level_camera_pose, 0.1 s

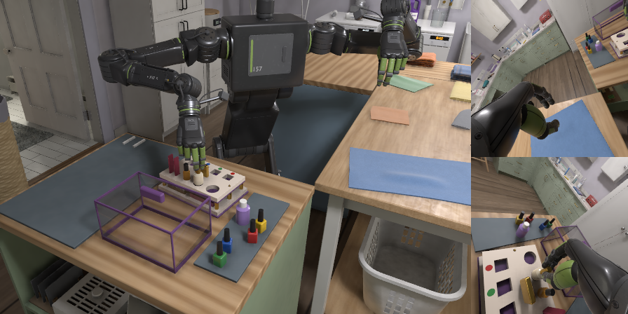R -101 567 939, 1 100 -1, 15 -1 -99, 6, tips 14 35 125, 24 54 126, 6 57 126, -10 42 57, -22 42 52. L 447 373 1124, 0 100 -1, 17 1 99, 32, tips 15 -23 124, 24 -70 125, 7 -70 125, -10 -41 66, -21 -39 60. Base. Camera 698, 0 50 87, 100 -1 0
R475642485501600499515499401006t500500500i500500500m500500500r500500500l500500500 L612593531500600499517501599032t500500500i500500500m500500500r500500500l500500500 B500500500

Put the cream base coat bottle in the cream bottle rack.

R475642485501600499515499401000t499508498i499498499m500494498 Li500501500m500501500
